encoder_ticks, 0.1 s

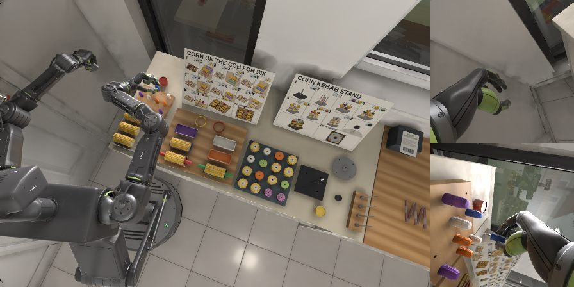R joints 82 9 -99 69 24 -102 40, 620 -169 126, 1 -86 -51, 100 0 1, 12, tips 14 33 124, 24 60 126, 6 58 125, -9 41 57, -21 41 52. L joints 83 20 -84 54 51 -62 37, 713 177 119, 4 18 -98, -100 3 -3, 25, tips 15 -27 125, 24 -67 126, 6 -67 125, -10 -40 66, -21 -39 60. Torso joints 353. Base. Camera 74 -511 1159, 26 2 -96, 8 -100 0
2981,2152,922,2828,2323,892,2499,12,14,33,124,24,60,126,6,58,125,-9,41,57,-21,41,52,2995,2270,1098,2659,2632,1338,2468,25,15,-27,125,24,-67,126,6,-67,125,-10,-40,66,-21,-39,60,353,0,0,2048

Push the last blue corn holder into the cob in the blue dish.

2988,2214,978,2914,2355,892,2524,0,17,45,121,22,53,123,6,54,123,-10,42,56,-21,41,52,3004,2246,1054,2687,2568,1299,2482,25,15,-27,125,24,-67,126,6,-67,125,-10,-40,66,-21,-39,60,353,0,0,2048
